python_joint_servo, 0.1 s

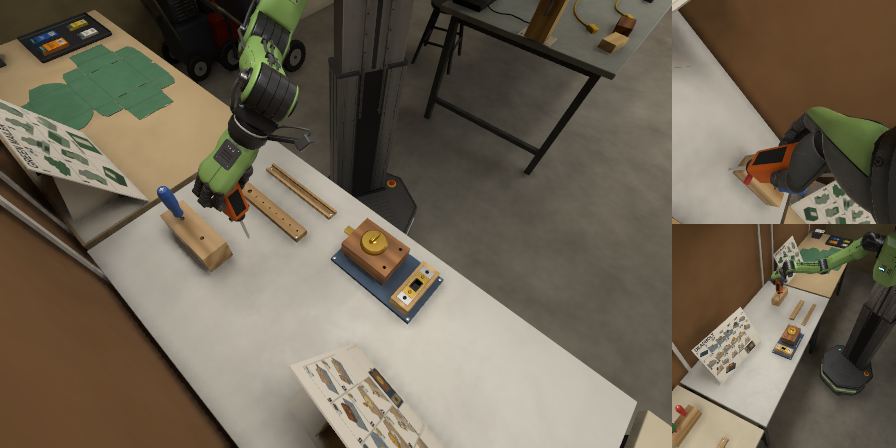R joints 25 41 84 -99 35, 485 -539 290, -31 -16 -94, 54 -84 -4, 36, tips 15 21 124, 21 71 126, 4 72 125, -12 71 122. Torso joints 936. Base. Camera 928 -480 806, -51 18 -84, 32 95 1
arm.servo_j([0.431, 0.708, 1.468, -1.724, 0.619])
arm.gripper.move(0.036)
arm.move_thumb(0.015, 0.021, 0.124)
arm.move_index(0.021, 0.071, 0.126)
arm.move_middle(0.004, 0.072, 0.125)
arm.move_ring(-0.012, 0.071, 0.122)
torso.move(0.936)
base.move(0.000, 0.000, 0.000)

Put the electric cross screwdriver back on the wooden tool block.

arm.servo_j([0.441, 0.742, 1.401, -1.738, 0.699])
arm.gripper.move(0.021)
arm.move_thumb(0.015, 0.057, 0.111)
arm.move_index(0.020, 0.050, 0.119)
arm.move_middle(0.004, 0.062, 0.122)
arm.move_ring(-0.011, 0.064, 0.120)
base.move(0.000, 0.000, -0.001)
